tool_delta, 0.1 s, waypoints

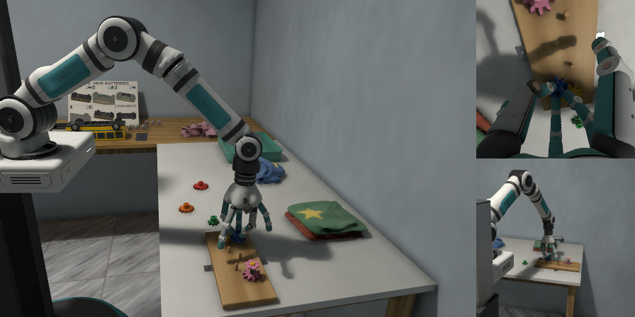R 25 528 826, -5 100 -6, -65 1 76, 16, tips 0 -12 147, 89 -29 145, 12 15 147, -9 14 146, -89 -29 145. Camera 589, 1 35 94, 100 -4 0

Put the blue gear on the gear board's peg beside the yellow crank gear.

R499499505500500500486t501513492i500500500m492486492r505495496l499500500
